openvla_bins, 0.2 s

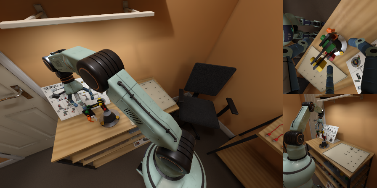R -353 57 583, 22 83 51, -50 -35 79, 96, tips 0 -56 147, 48 28 147, -48 28 147. Base. Head -48 48. Camera 1553, 0 -67 -74

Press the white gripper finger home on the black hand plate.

132 129 115 128 128 128 197 128 128 128 128 128 128 128 128 128 128 128 128 128 128
